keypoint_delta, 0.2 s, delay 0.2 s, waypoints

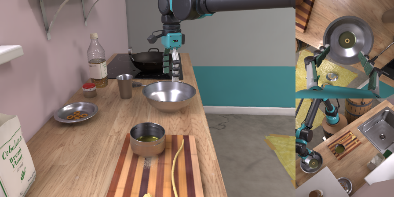R 81 285 812, 0 100 0, -24 0 97, 93. Camera 439, -1 43 90, 100 3 0

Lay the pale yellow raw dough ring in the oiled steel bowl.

R503464491507500479496498523
